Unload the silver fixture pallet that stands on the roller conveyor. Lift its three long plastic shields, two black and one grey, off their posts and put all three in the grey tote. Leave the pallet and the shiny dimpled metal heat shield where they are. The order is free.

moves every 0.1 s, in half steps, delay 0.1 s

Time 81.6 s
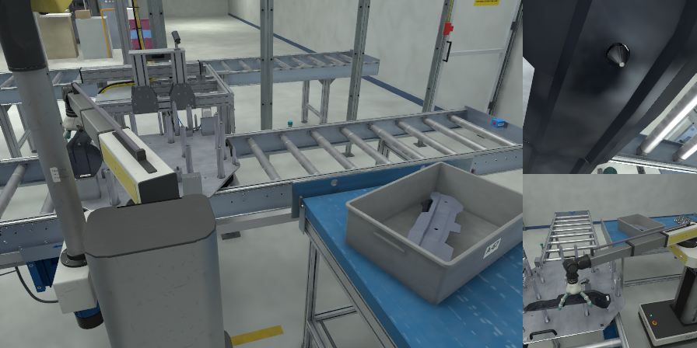C528 R286675653486599496403486480142t500401635i587551634m413551635e309615635

Rt500505503i496497503m503498502
Rt500505503i495497504m505497504
Rt500504503i495497504m505497504
hold
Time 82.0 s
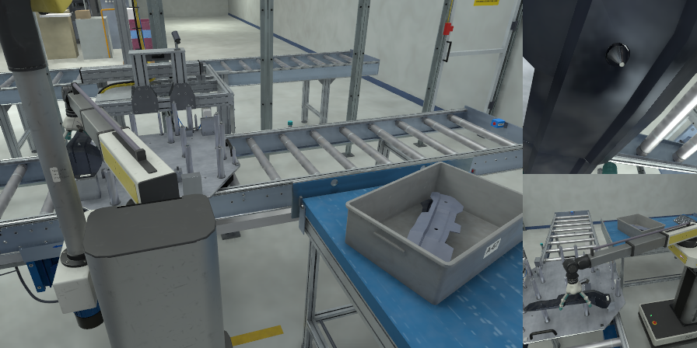C528 R286675653486599496403486480142t500407639i582547639m418547638e309615635

Rt500503502i496498503m504498503
Rt500504502i496498503m505498503
Rt500504502i496498503m504498503
Rt500503502i496498503m504498503
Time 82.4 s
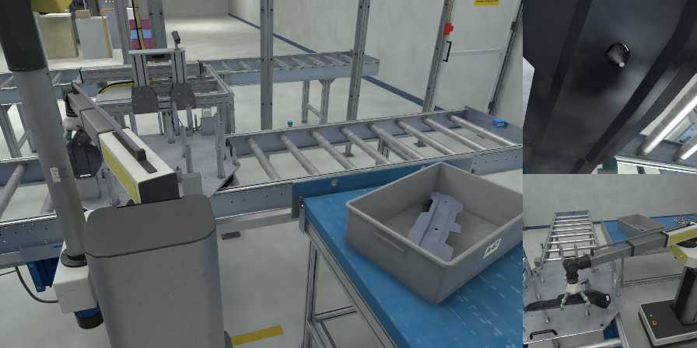C528 R286675653486599496403486480142t500411642i577545642m423545642e309615635

Rt500502502i496498503m504498503
Rt500502502i495497503m505497503
Rt500503502i495497502m505497502
Rt500504502i495497501m505497501
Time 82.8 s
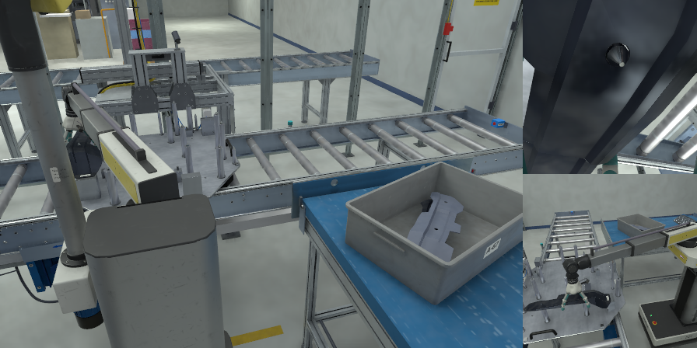C528 R286675653486599496403486480142t500413644i573542646m428542646e309615635

Rt500505502
Rt500505501i495497500m504497500
Rt500504501i495497500m504497500
Rt500504500i495497500m504497500
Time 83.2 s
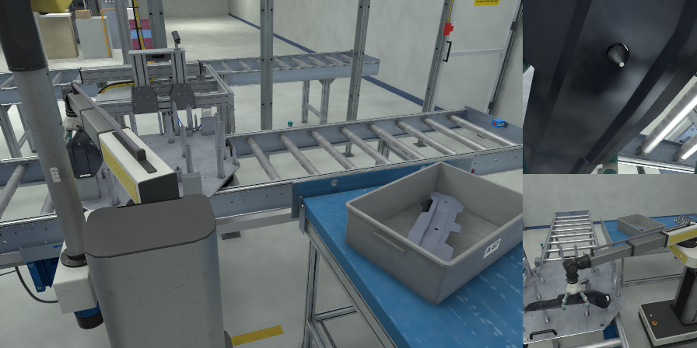C528 R286675653486599496403486480140t500420647i567539646m433539647e309615635

Rt500505500i501500500m504497500
Rm500499500
Rt500504500m499500500
Rt500504500
Rt500504500
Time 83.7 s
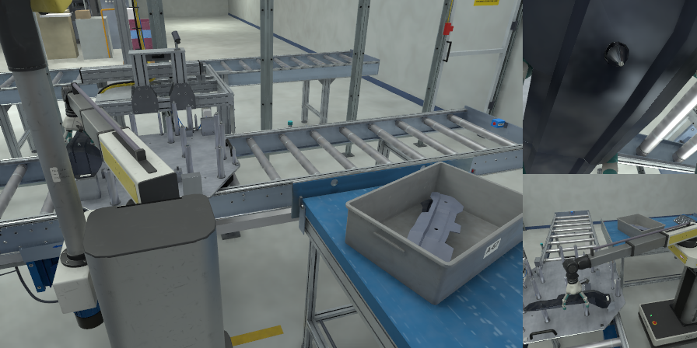C528 R286675653486599496403486480134t500426647i567538646m435537646e309615635

Rt500503500
Rt500502500
Rt500502500
hold
Rt500501500
Rt500501500
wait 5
Rt500499501i495497502m505497502
Rt500504501i489494503m511493503
Rt500509501i483490503m517490503
